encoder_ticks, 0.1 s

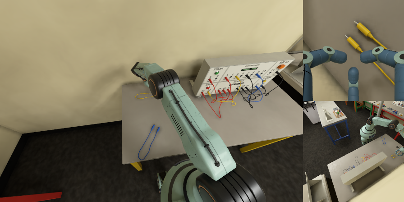R joints -16 71 48 -35 69 -62, 657 62 62, 4 -53 -85, -7 85 -53, 24, tips 0 -20 132, 17 10 133, -18 10 133. Torso joints 320. Base. Head -9 54. Camera 40 199 762, 58 -9 -81, -15 -99 0
1861,2853,2596,1649,2831,1345,24,0,-20,132,17,10,133,-18,10,133,320,0,0,2048,1949,2666

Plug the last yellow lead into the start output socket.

1879,2908,2522,1659,2860,1355,24,0,-20,133,18,10,133,-18,10,133,320,0,0,2048,1951,2666
